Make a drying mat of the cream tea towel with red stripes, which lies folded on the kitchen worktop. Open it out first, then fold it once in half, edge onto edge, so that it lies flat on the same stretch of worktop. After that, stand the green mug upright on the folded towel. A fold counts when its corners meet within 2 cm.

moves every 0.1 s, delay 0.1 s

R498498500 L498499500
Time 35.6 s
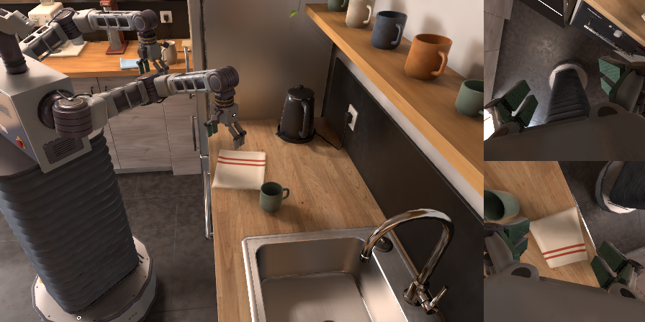C538 R485673504500600500422500563112e410649560 L406655600500600500577500436112e312610635

R504500495501504498500e503493499
R513504486502511495500e505480499
R519506481503516493500e510472496
R521506480503517492500e512482494 Le502505499
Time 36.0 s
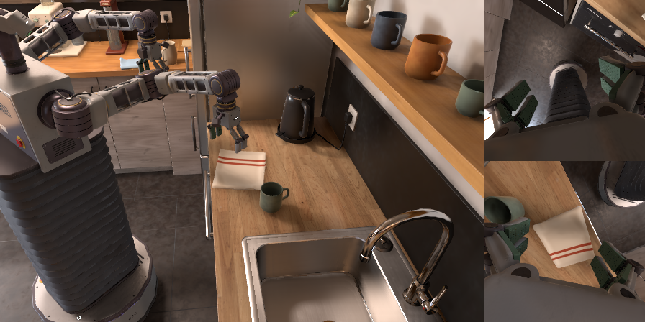C538 R489674500504600502429502571112e411645560 L406655600500600500577500436112e312610635

R520507480503517492500 L498499499
R521505480503517492500
R520507480503517492500
R520506480503517492500
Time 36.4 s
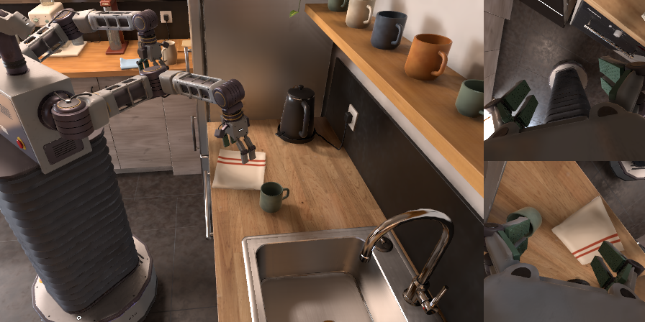C538 R499678491516599505450504586112e417640556 L406655600500600500577500436112e312611635

R520506480503517492500
R520506480503517492500
R520507480503517492500
R520507480503517492500
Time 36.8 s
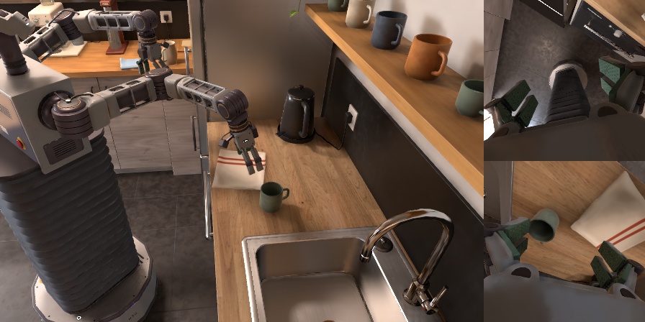C538 R508682483527596504474504597112e422641552 L406655600500600500577500436112e312611635

R520506480503517492500
R520506480503517492500
R515504485502513494500
hold
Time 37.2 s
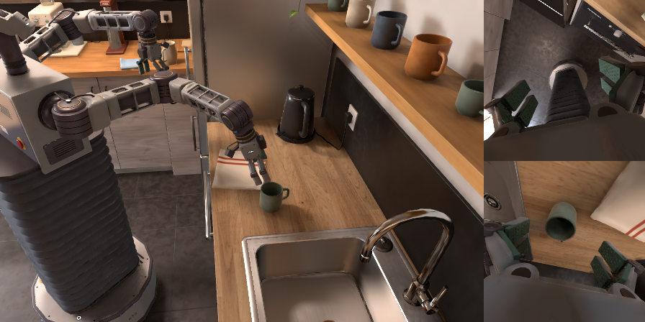C538 R518685474538593500499500600112e427642548 L406655600500600500577500436112e312611635

hold
hold
hold
R499498499
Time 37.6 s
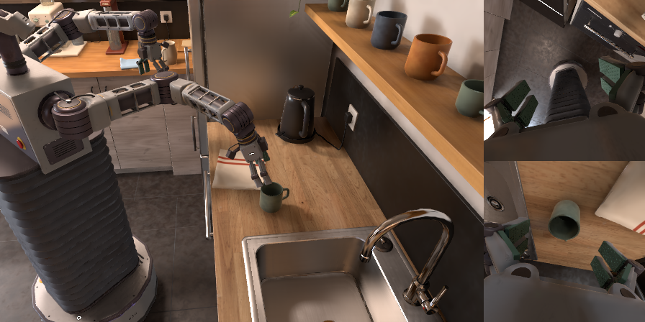C538 R519685474539592499502500600112e428642547 L406655600500600500577500436112e312611635

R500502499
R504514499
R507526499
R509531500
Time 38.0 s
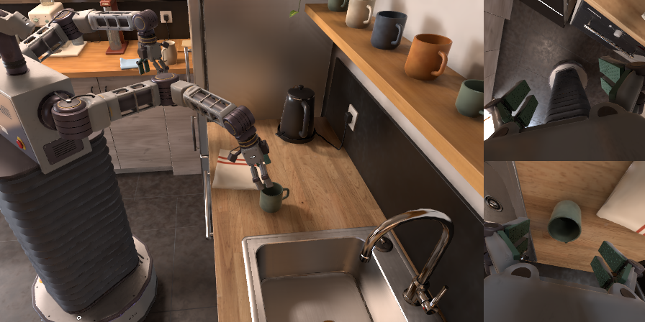C538 R520690473539592499502500600112e428643547 L406655600500600500577500436112e312611635

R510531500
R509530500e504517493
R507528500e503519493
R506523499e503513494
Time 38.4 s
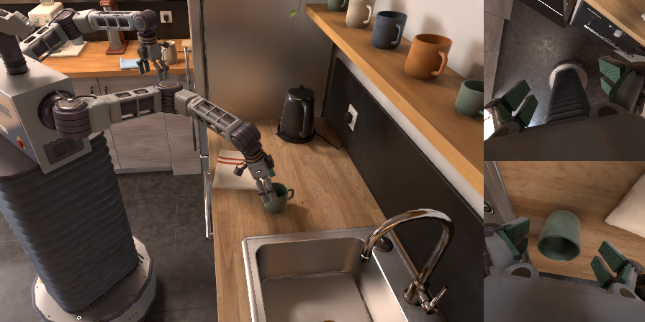C538 R525705474539592499502500600112e430649544 L406654600500600500577500436112e312611635

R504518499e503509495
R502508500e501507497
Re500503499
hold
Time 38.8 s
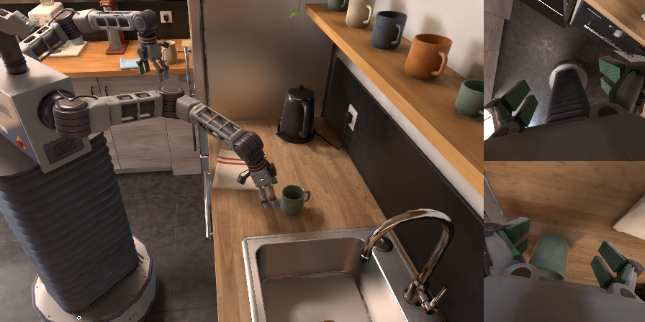C538 R527711473539592499502500600112e431654542 L406654600500600500577500436112e312610635

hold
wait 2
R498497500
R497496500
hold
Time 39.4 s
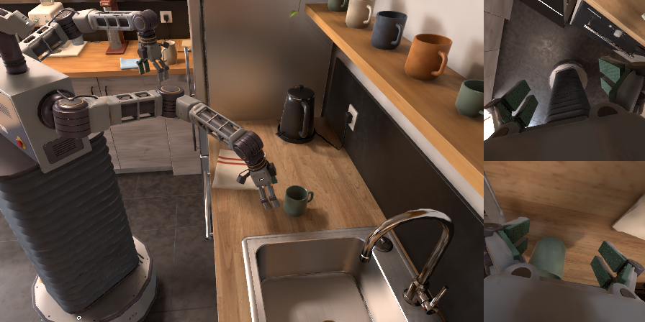C538 R527711473539592499502500600112e431653542 L406655600500600500577500436112e312610635

hold
hold
R510498493
R521498487
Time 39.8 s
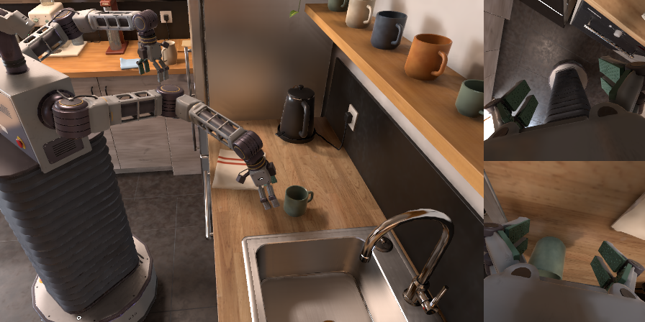C538 R527711473539592499502500600112e430653543 L406655600500600500577500436112e312610635

R526499488
R527499493
R526498496
R523497498
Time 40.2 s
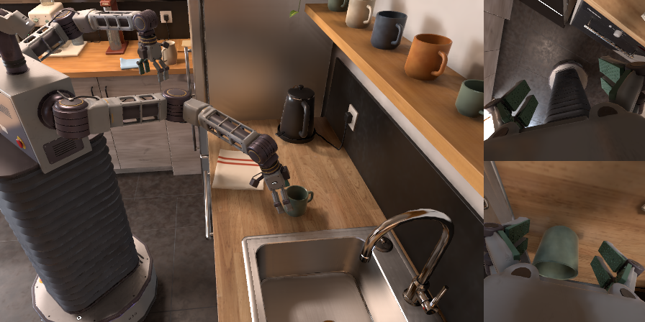C538 R539711469538592499502500600112e437653534 L406655600500600500577500436112e312610635

R519498499
R515498499
R508498499
R502497499
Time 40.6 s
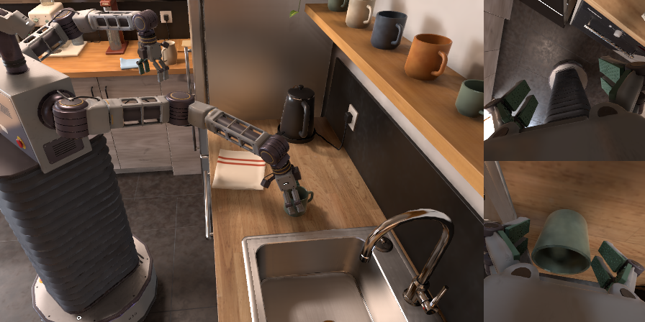C538 R547712469538592499502500600112e442653527 L406655600500600500577500436112e312610635

hold
hold
hold
R499498500500500500460
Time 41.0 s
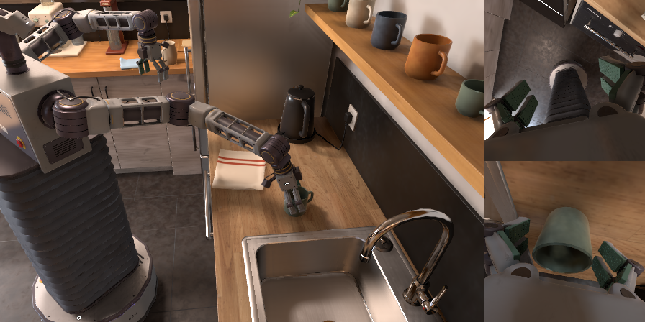C538 R548711468539592499502500600112e442652526 L406655600500600500577500436112e312610635

R499498500500500500460
R498498500500500500460
R498498500500500499460
hold
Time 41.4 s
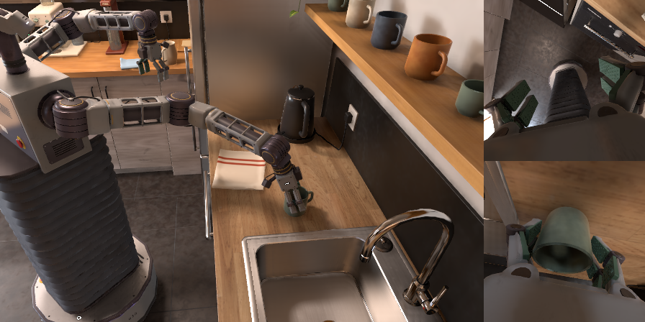C538 R548711468539592499502500600080e442652526 L406655600500600500577500436112e312610635

R498498500500500500500
hold
hold
hold
Re503491498
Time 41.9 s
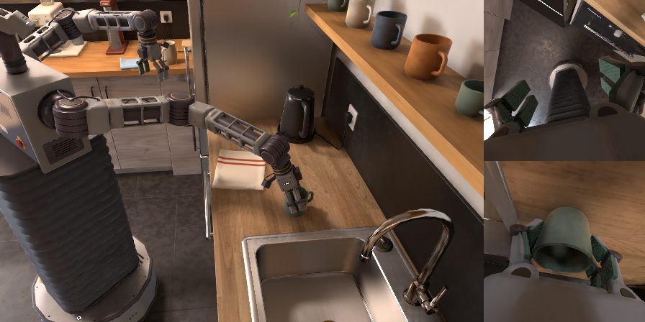C538 R548711468539592499502500600080e442652526 L406655600500600500577500436112e312610635

Re504479499
Re504478498
Re503479497
Re503478496
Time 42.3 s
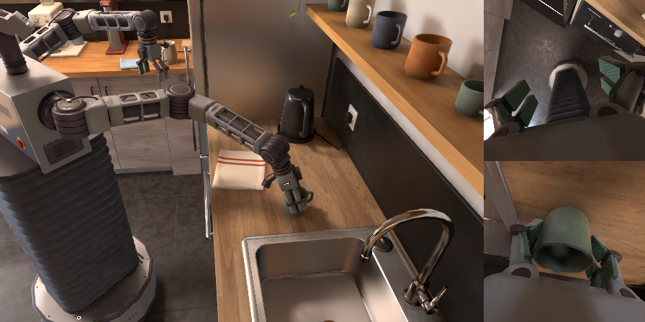C538 R548711469539592499502500600080e443645527 L406655600500600500577500436112e312611635

Re503480494 Le502501499
Re504482493
Re503482493
Re503482492
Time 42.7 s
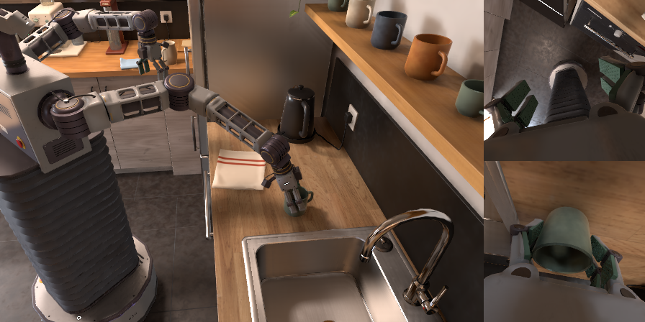C538 R548711469539592499502500600080e444635525 L406655600500600500577500436112e312610635

Re503483491
Re503481489
Re503482488
Re502484489
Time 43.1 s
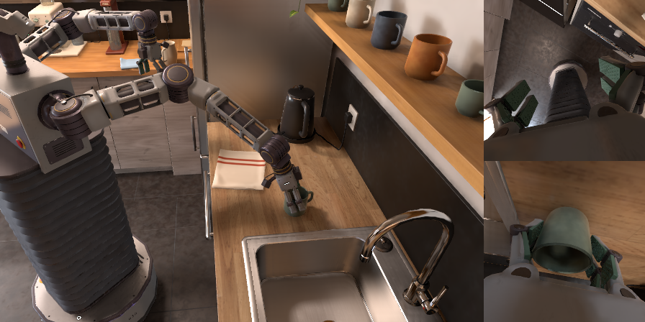C538 R548711469539592499502500600080e445626522 L406655600500600500577500436112e312610635

R496489505
R494475514
R491471526500498500500
R485478533500495500500e485486520
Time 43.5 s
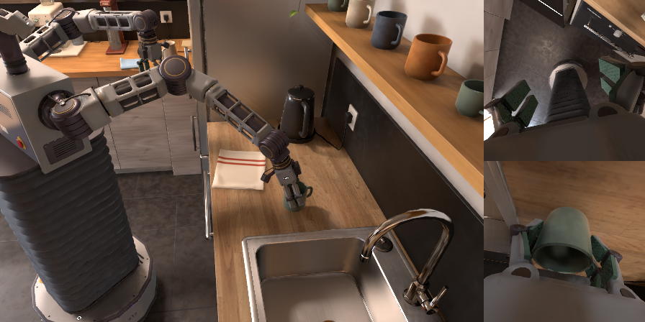C538 R547706472539592499502500600080e443618522 L406655599500600500577500436112e312610635

R483487536500494499500e485488520
R483493536500493500500e485492519
R483497536500493501500
R483497536500493500500
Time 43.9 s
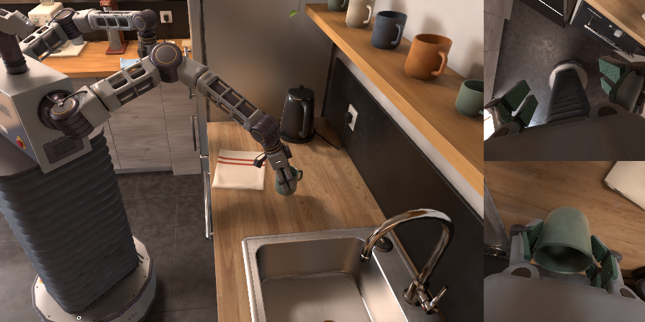C538 R540702488539592503492501600080e435612531 L405655600500600500577500436112e311610635

R483496536501493500500
R482496536500493500500
R482496536500494500500
R483496537500493500500
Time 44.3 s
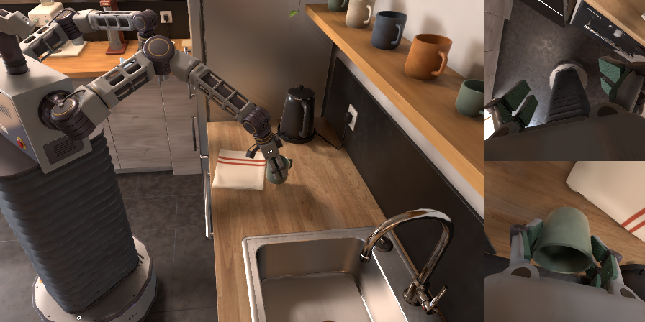C538 R533702504539592507482501598080e427609539 L406655600500600500577500436112e312610635

R483497536500493500500
R483497536500493500500e484496513
R482497535501493500500
R482496535501494500500
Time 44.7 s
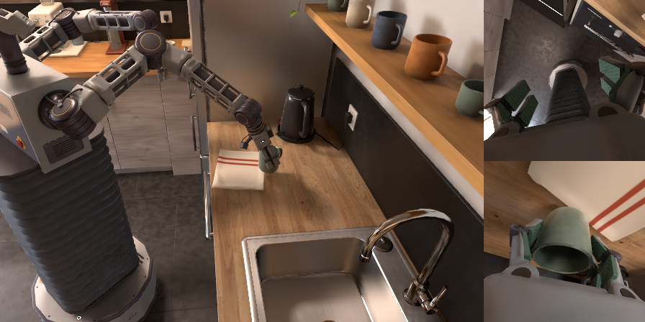C538 R526702520538592511472501596080e419606546 L406654600500600500577500436112e312610635

R483497536500494501500
R484496537500493500500
R486497538500493500500
R489497538500493500500
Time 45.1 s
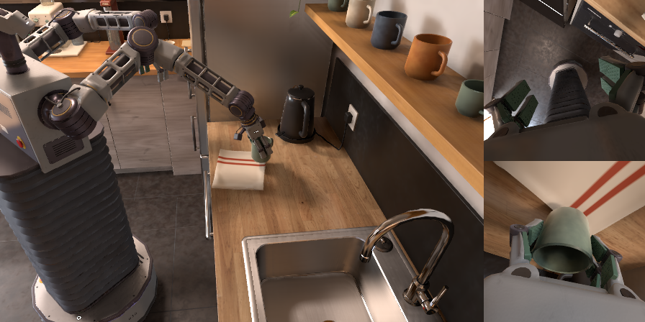C538 R520702536536592514463500593080e411605552 L406655600500600500577500436112e312610635

R492497538500494500500
R494498538500494500500
R495498539501494500500
R496497540501494500500
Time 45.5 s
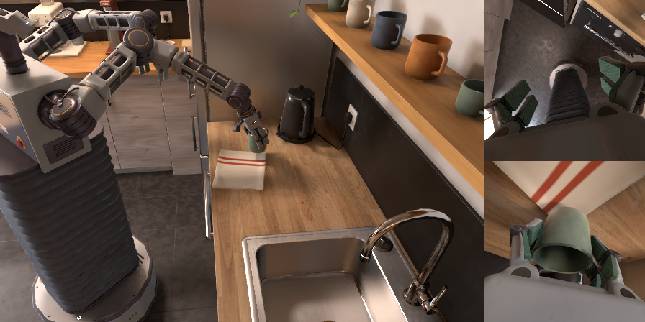C538 R517702553534592517454500589080e405607556 L406655600500600500577500436112e312610635

R495497539500494499500e497508505
R495498539500495499500
R496497539501495499500
R495497539501494500500
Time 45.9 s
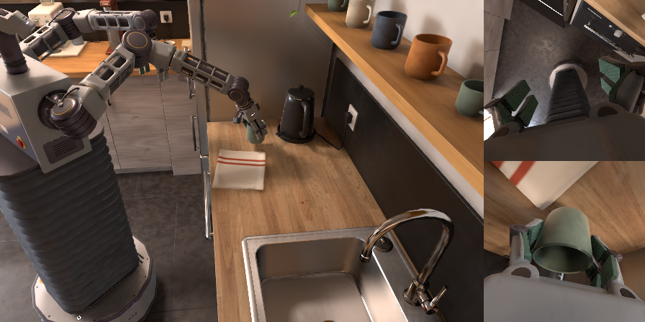C538 R516702571533592520447500585080e402610559 L406655600500600500577500436112e312610635

R495498538500494500500
R495498539500494500500
R496498540500494499500
R496499538500494499500
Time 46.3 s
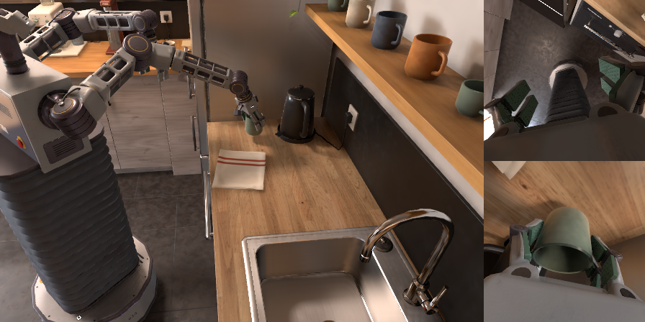C538 R515703588531592523439500580080e401614561 L406655600500600500577500436112e312610635

R495504533501496500500
R494509525501498500500
R495511516
R496509510
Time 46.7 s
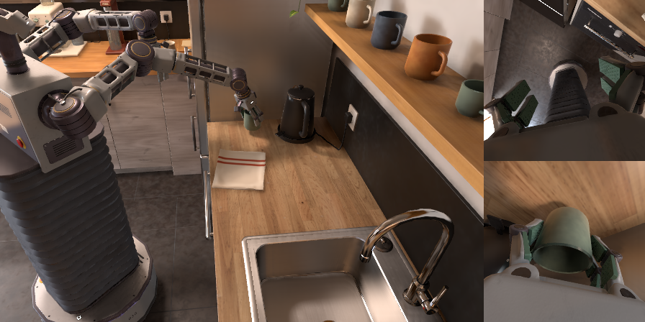C538 R513707601529592525435500576080e402620562 L406655600500600500577500436112e312610635

R497507505
R497507501
R498504499
R498500499
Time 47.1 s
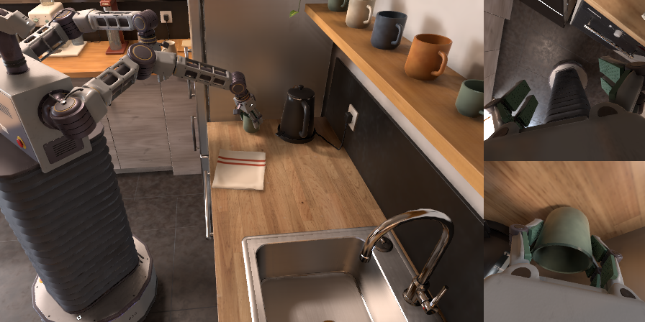C538 R512711603529592525435500576080e403623563 L406655600500600500577500436112e312610635

hold
hold
R498497500
R499498500500500500525
hold
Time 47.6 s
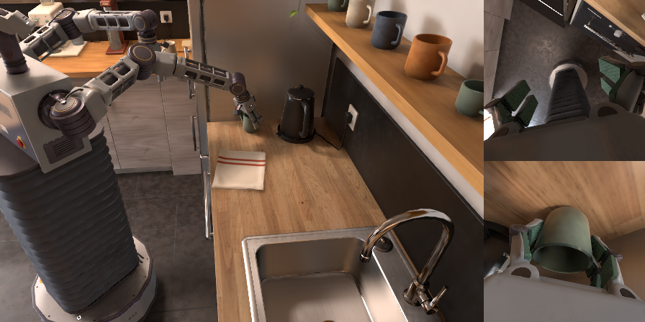C538 R512712604530592525435500576080e403624563 L406655600500600500577500436112e312610635

R498499499
hold
hold
hold
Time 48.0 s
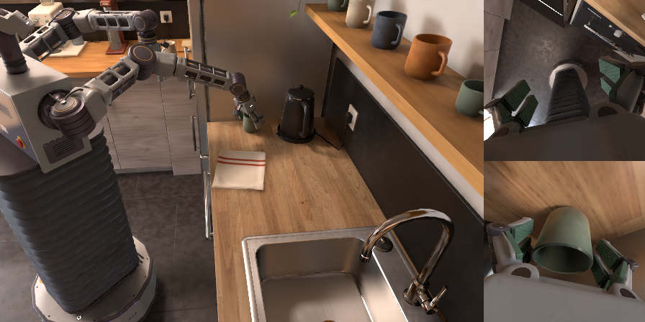C538 R513712604529592525435500576105e403624563 L406655600500600500577500436112e312610635

hold
hold
R498498499
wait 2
Re505500497
R498498499e507497496
Re508495495
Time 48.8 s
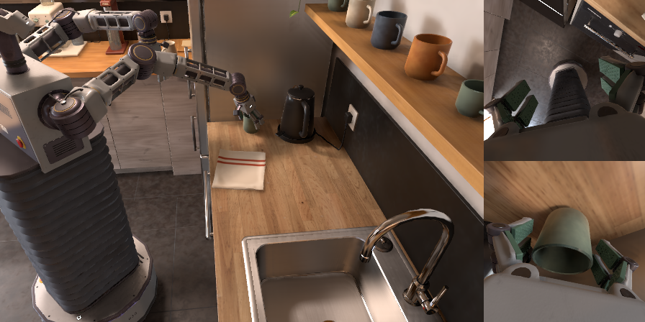C538 R512712604530592525435500576105e403623562 L406655600500600500577500436112e312610635

Re508496495
R498495498e506493494 L498502500501501499500
R493485495 L499512503503506495500
R490475491 L499521506505511491500
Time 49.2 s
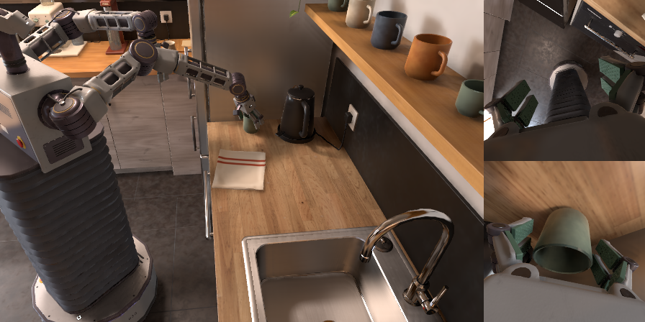C538 R512711603530592525436500576105e405619561 L406656600501600501576500435112e312610635

R487470491 L498525507507513490500
R487470490 L498526506507514490500
R486473487e489481497 L500525506507514489500e486511511
R486477484499499500500e491479495 L501526506507514489500e484510511
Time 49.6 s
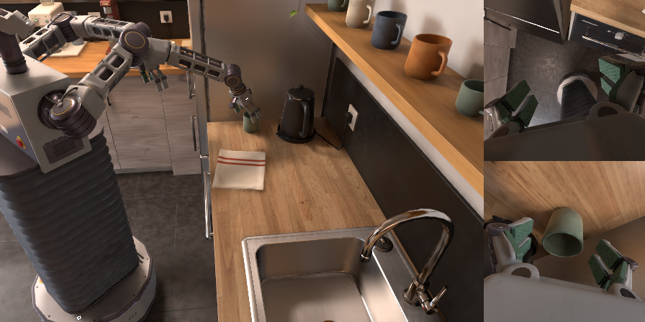C538 R507699599530592525435500576105e399610561 L406667603517598509561497421112e306615640

R486482484498496501500 L501525505507514490500
R486487484497494503500 L501524503506513490500
R486492483497492503500e502486492 L503523501506513489500
R485494482496491503500e506483489 L504522499507514489500
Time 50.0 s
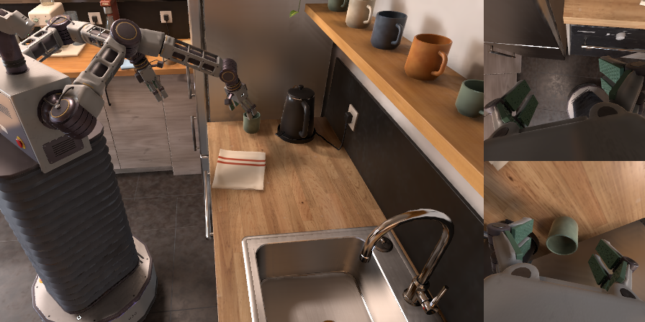C538 R502693592527593525431501572105e394601559 L407679605534593513543497410112e300620645

R485496481496490504500 L506522496505514490500
R485497480496490504500 L508521493503514490500
R485499480496491503500 L511521489501515490500
R484499481496491503500 L513519486500515490500
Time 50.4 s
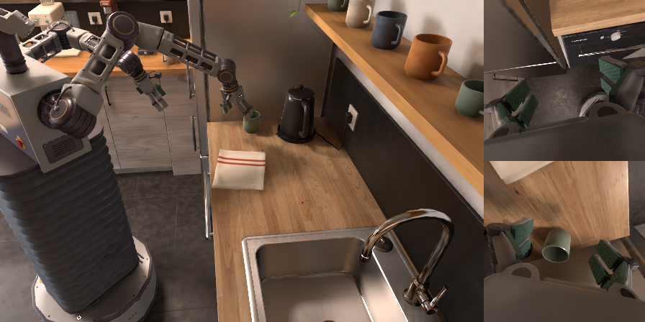C538 R496692584519596523421501561105e394593554 L411689603551586510522499402112e296626647

R485500481496490503500 L514518483500515490500e500517502
R487500480496490504500 L515517481499516490500
R488502479496491504500 L517516479499516490500
R489502479495491503500e504497496 L518516479499516490500
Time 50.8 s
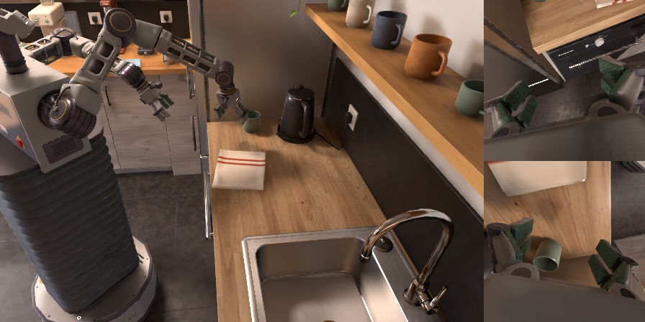C538 R490692575511597519413500549105e393590552 L418697595563577496498497400112e296634648

R489504479495491502500 L518515479500515490500
R490504480495491501500 L518514479499515490500
R491505480495490502500 L519512479499516490500
R492505480495490502500 L522511480499514491500e517510492
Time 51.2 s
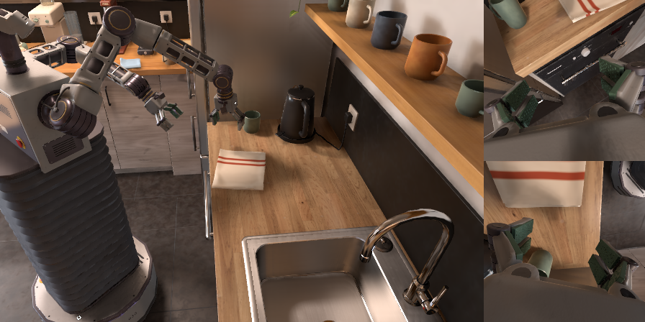C538 R486695567506599513407501536105e393588551 L426704586570568479474498404112e299642647

R493507480495491501500 L528511476500510494500e528509486
R494507480495491501500 L534509473500505496500e537508480
R494507479495491502500 L539508471e541509475
R493506479495491502500 L542505471
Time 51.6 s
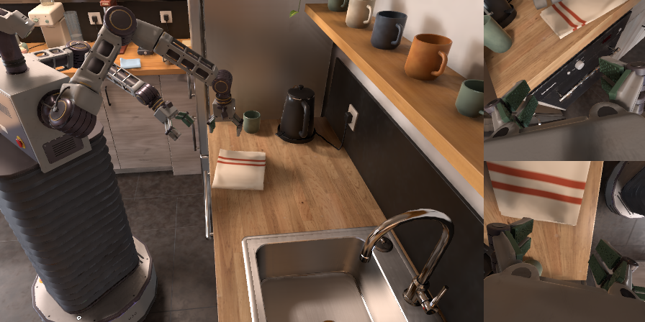C538 R483698558503600507402501522105e394588550 L439710576572562470461500408112e310646641

R493506480495491501500 L543502470500500500500
R493506482495491501500 L538500474
R495503490 L522499485
L506498496
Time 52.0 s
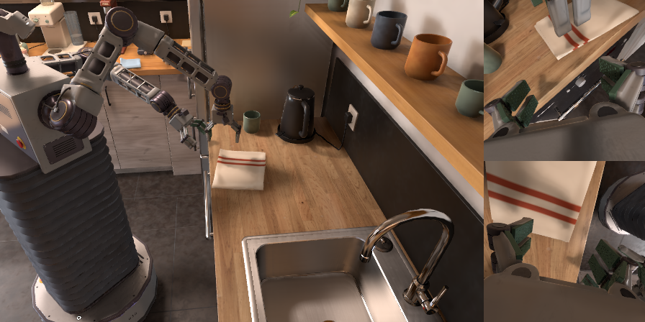C538 R481702550500600500400500509105e395588550 L457712564572562469460500408112e327650628

hold
hold
hold
hold
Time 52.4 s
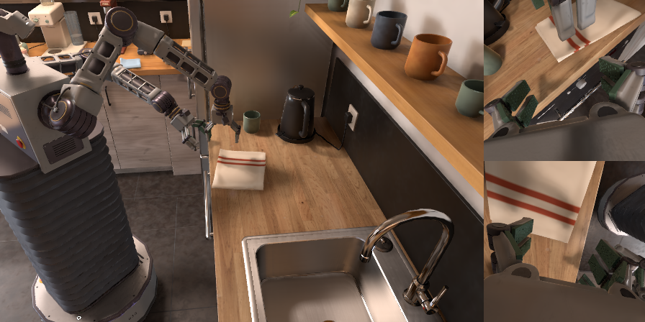C538 R481702550500600500400500509105e395588550 L457711564572562470461500408112e329650627

R500499498 L499497498
L498497498
hold
hold
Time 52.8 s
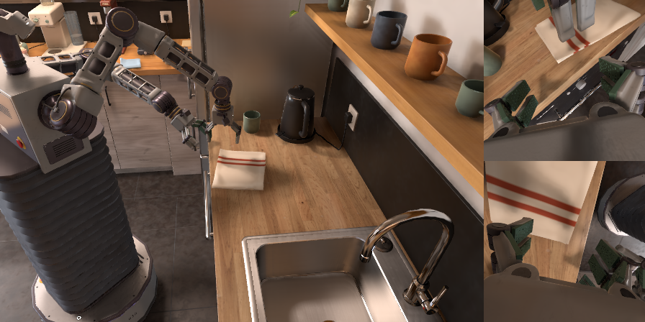C538 R481702549500600500400500509105e395589550 L457711563572562470461500408112e329650626

hold
R499500502500500500460
R500507509500500504460
R501514517501500508460
R502518520501500509460
